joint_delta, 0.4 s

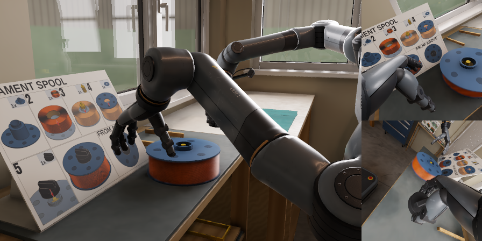R joints 73 85 -76 110 126 -54 -54, 528 -216 93, 0 0 -100, 14 99 0, 60, tips 17 7 124, 27 83 125, 6 84 124, -13 42 57. L joints 16 55 -6 122 62 -76 34, 556 241 132, -5 -30 -95, -99 17 0, 96, tips 17 13 122, 29 -106 123, 6 -107 125, -18 -107 121. Torso joints 573. Camera 212 872 361, 38 -90 -23, -92 -39 -1

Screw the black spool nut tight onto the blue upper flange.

R545439505470525440474485t501519499i499491499m500490498r500499501 L499500500500499501499500t500500500i500500500m500500499r500501500 T501
